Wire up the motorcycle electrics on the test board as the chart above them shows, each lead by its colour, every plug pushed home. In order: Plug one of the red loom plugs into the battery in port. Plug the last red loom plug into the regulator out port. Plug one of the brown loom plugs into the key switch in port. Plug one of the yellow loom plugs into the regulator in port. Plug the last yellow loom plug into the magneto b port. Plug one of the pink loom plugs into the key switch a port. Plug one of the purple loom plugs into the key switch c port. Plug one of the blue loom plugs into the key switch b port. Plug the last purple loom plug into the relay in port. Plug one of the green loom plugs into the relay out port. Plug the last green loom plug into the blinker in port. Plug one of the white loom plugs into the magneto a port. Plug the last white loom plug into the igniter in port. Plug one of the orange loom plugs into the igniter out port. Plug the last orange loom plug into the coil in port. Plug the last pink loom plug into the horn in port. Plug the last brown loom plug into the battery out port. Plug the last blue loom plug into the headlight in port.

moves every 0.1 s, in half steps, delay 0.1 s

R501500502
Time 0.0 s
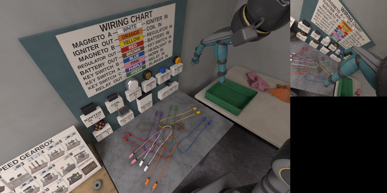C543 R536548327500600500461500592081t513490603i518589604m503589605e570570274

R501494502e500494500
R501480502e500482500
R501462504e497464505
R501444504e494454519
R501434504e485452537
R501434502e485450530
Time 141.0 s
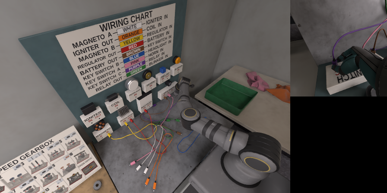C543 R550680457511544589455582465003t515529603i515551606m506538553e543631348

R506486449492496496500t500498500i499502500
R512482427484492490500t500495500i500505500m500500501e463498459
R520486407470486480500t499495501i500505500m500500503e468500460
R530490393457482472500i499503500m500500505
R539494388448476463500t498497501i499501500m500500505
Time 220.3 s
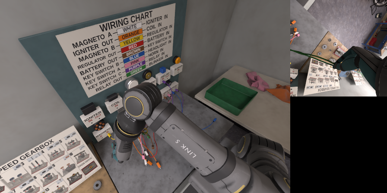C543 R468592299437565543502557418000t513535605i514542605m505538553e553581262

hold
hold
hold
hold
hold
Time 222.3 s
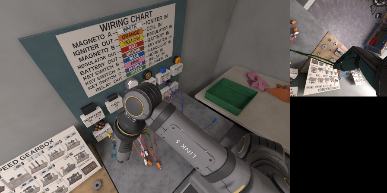C543 R468592299437565543502557418000t513535605i514542605m505538553e553581262

hold
hold
hold
hold
hold
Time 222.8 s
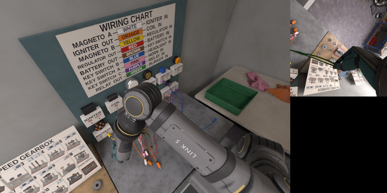C543 R468592299437565543502557418000t513535605i514542605m505538553e553580262

hold
hold
hold
hold
hold
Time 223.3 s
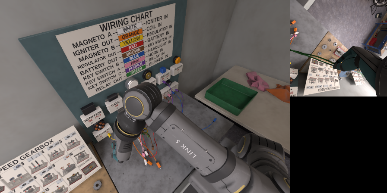C543 R468592299437565543502557418000t513535605i514542605m505538553e553581262

hold
hold
hold
hold
hold
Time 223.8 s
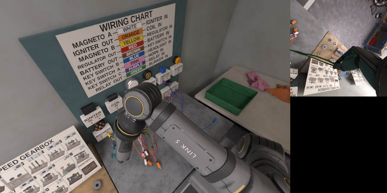C543 R468592299437565543502557418000t513535605i514542605m505538553e553580262

hold
hold
hold
hold
hold
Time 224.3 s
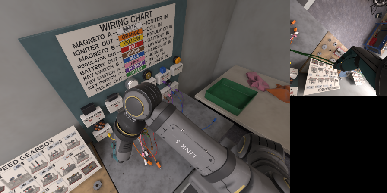C543 R468592299437565543502557418000t513535605i514542605m505538553e553581262

hold
hold
hold
hold
hold
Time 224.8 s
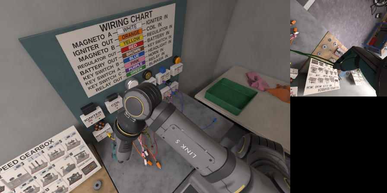C543 R468592299437565543502557418000t513535605i514542605m505538553e553580262

hold
hold
hold
hold
hold
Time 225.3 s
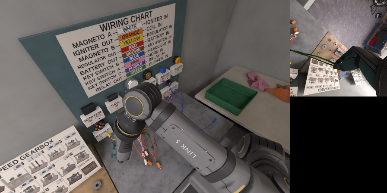C543 R468592299437565543502557418000t513535605i514542605m505538553e553580262

hold
hold
hold
hold
hold
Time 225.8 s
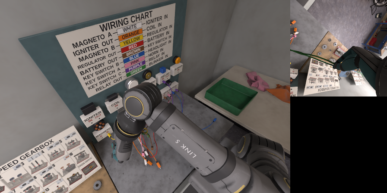C543 R468592299437565543502557418000t513535605i514542605m505538553e553581262

hold
hold
hold
hold
hold
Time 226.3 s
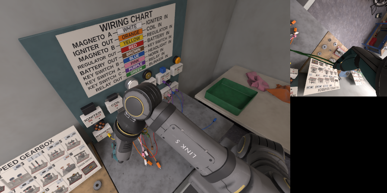C543 R468592299437565543502557418000t513535605i514542605m505538553e553580262

R497492497501498502500
R493488492499496504500
R491482484500494506500
R487480481498494507500
R486476475499492509500
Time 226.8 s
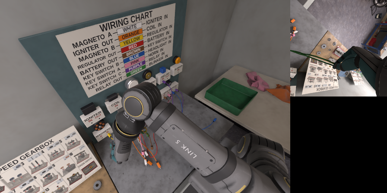C543 R467591298436564542502557418000t513535605i514542605m505538553e553580262

R483474474499490509500
R483474474499490509500
R483474474499490509500
R485474473499490509500
R485474473499490509500
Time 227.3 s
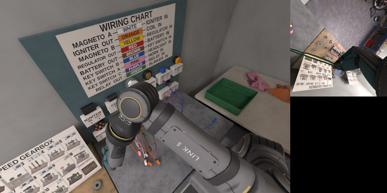C543 R463587292430561538504557418000t513535605i514542605m505538553e553579263

R486476475499492509500
R487478479499492509500
R488480483498494507500
R491482484498494507500
hold
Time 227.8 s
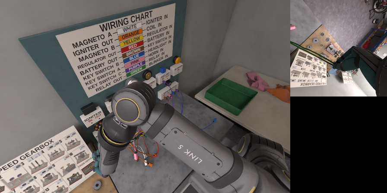C543 R460582287425557534506556418000t513535605i514542605m505538553e553578264

hold
hold
R501498502
hold
hold
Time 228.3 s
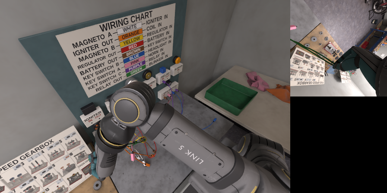C543 R459581285423555532506556417000t513535605i514542605m505538553e553578265

hold
hold
hold
hold
hold
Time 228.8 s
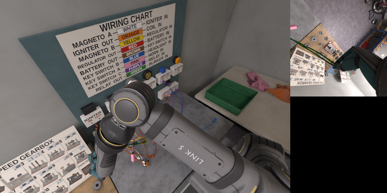C543 R459581285423555532506556417000t513535605i514542605m505538553e553578265

hold
hold
hold
hold
hold
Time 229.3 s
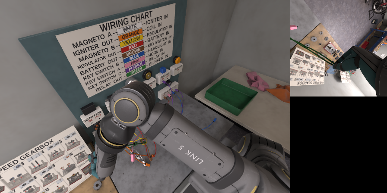C543 R459581285423555532506556417000t513535605i514542605m505538553e553578265

hold
hold
hold
hold
hold
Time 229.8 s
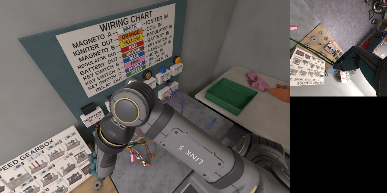C543 R459581285423555532506556417000t513535605i514542605m505538553e553578265

hold
hold
hold
hold
hold
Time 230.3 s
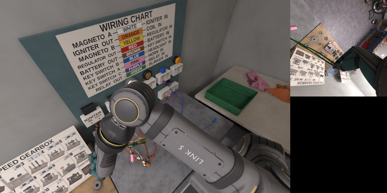C543 R459581285423555532506556417000t513535605i514542605m505538553e553578265

hold
hold
hold
hold
hold
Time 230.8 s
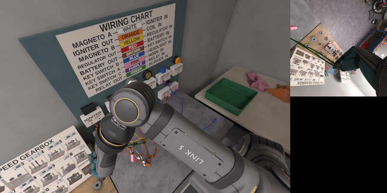C543 R459581285423555532506556417000t513535605i514542605m505538553e553578265

hold
hold
hold
hold
hold
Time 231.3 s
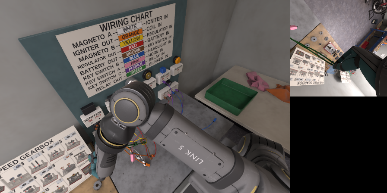C543 R459581285423555532506556417000t513535605i514542605m505538553e553578265

hold
hold
hold
hold
hold
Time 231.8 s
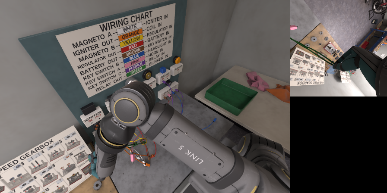C543 R459581285423555532506556417000t513535605i514542605m505538553e553578265

hold
hold
hold
hold
hold
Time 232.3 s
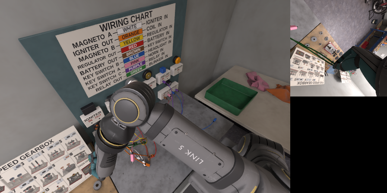C543 R459581285423555532506556417000t513535605i514542605m505538553e553578265

hold
hold
hold
hold
hold
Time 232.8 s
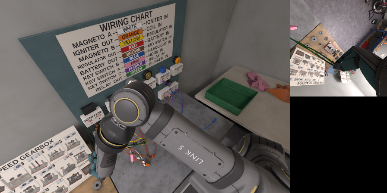C543 R459581285423555532506556417000t513535605i514542605m505538553e553578265

hold
hold
hold
hold
hold
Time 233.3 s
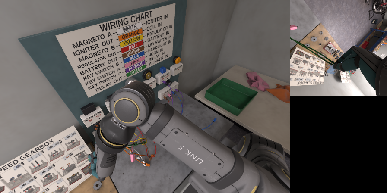C543 R459581285423555532506556417000t513535605i514542605m505538553e553578265

hold
hold
Ri506471482
hold
hold
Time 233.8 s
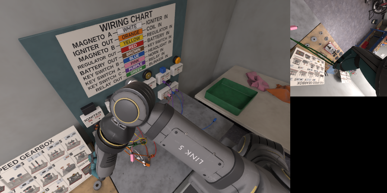C543 R459581285423555532506556417000t513535605i514542605m505538553e553578265

hold
hold
hold
hold
hold
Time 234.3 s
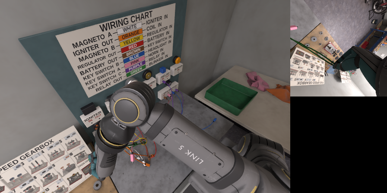C543 R459581285423555532506556417000t513535605i514542605m505538553e553578265

hold
hold
hold
hold
hold
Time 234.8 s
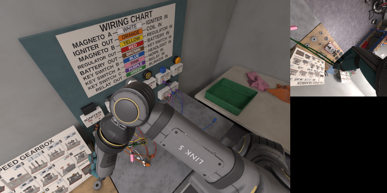C543 R459581285423555532506556417000t513535605i514542605m505538553e553578265

hold
hold
hold
R497494497501498502500
R493488492499496503500
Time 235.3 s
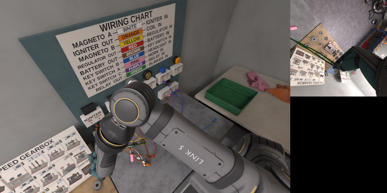C543 R459581285423555532506556417000t513535605i514542605m505538553e553578265

R489482485499494504500
R487480481498492507500
R486478477496492508500
R486476475497490509500
R484476476497490509500
